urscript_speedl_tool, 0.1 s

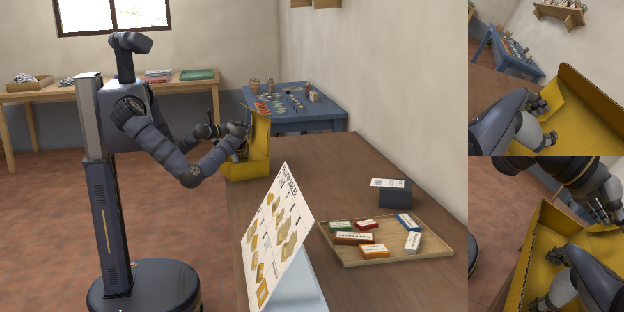R -29 720 2018, 1 100 1, -1 -1 100, 83, tips 15 -2 124, 21 96 125, 4 96 125, -13 97 121, -28 97 106. L 28 565 2140, 97 18 -19, -21 7 -98, 40, tips 15 -18 124, 21 -71 125, 4 -75 125, -12 -75 121, -27 -77 109. Base. Camera 1517, -2 31 95, 100 6 0

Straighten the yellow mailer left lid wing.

speedl(in_tool([0.000, 0.000, 0.000, 0.00, 0.00, 0.00]), a=5) # right
rq_move(32) # right
set_thumb([0.000, 0.000, 0.000]) # right
set_index([0.000, 0.000, 0.000]) # right
set_middle([0.000, 0.000, 0.000]) # right
set_ring([0.000, 0.000, 0.000]) # right
set_little([0.000, 0.000, 0.000]) # right
speedl(in_tool([0.000, 0.000, 0.000, 0.00, 0.00, 0.00]), a=5) # left
rq_move(147) # left
set_thumb([0.000, 0.000, 0.000]) # left
set_index([0.001, -0.010, 0.002]) # left
set_middle([0.000, 0.000, 0.000]) # left
set_ring([0.000, 0.000, 0.000]) # left
set_little([0.000, 0.000, 0.000]) # left
set_base([0.000, 0.000, 0.00])
